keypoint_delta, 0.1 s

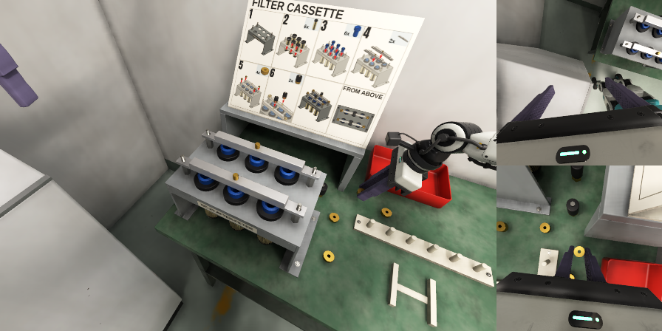R 337 546 370, -28 95 15, 46 0 89, 27. L -371 167 273, 0 100 0, 100 0 -5, 128. Base. Head 3 49. Camera 594, 0 76 65, 100 0 0

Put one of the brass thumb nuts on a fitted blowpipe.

R499448499510500523486500477 L500500500 E501500
